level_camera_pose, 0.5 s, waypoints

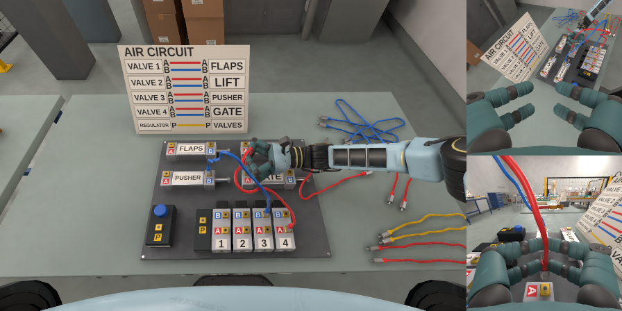R 23 526 321, -100 8 -2, -2 0 100, 0, tips 19 -5 107, 19 6 108, -19 11 108, -19 -10 108. L -381 237 259, 60 66 45, 50 13 -86, 26, tips 19 21 109, 19 -21 109, -19 -21 109, -19 21 109. Base. Head 0 57. Camera 1478, 0 84 54, 100 0 0
R506631330400508498498500600000t500500500i500500500m500500500r500500500 L405559315560566545550513414026t500500500i500500500m500500500r500500500 B500500500 E500500

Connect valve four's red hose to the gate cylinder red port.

R507634331401514498498501600000t500508494i500488489m500486490r500513490 Li500499500 E499500
